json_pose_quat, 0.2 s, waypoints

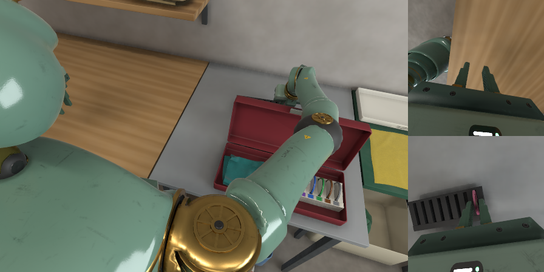R 720 -421 60, 44 0 -90, 0 -100 0, 15. L 448 309 157, -1 0 -100, 100 -5 -1, 30. Base. Camera 9 -239 686, 61 12 -78, 20 -98 1
{"right": {"position": [0.720, -0.421, 0.060], "rotation": [0.001, 0.974, 0.001, 0.227], "gripper": 0.015}, "left": {"position": [0.448, 0.309, 0.157], "rotation": [0.001, -0.723, -0.690, 0.004], "gripper": 0.030}, "base": [0.000, 0.000, 0.000]}

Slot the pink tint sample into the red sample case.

{"right": {"position": [0.720, -0.421, 0.057], "rotation": [0.002, 0.974, 0.001, 0.228]}}
